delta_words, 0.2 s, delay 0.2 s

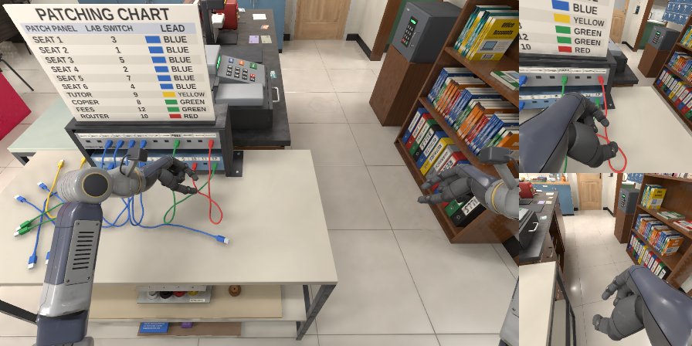R 371 436 346, -45 85 28, 53 0 85, 15, tips 15 25 124, 15 68 125, 6 43 74, -10 40 66, -22 39 59. L -171 485 414, 69 72 6, 10 -2 -99, 15, tips 15 -26 124, 15 -68 126, 7 -44 74, -10 -40 66, -21 -39 59. Base. Head 0 47. Camera 1494, 0 73 68, 100 0 0

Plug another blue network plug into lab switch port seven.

R right 0 tipaway 0t500500500i500499500m500500500r500500500l500500500 L left 5 down 11 near 27 cw 17 tipright 1t500499500i499500500r500500500l500500500 B500500500 E499500
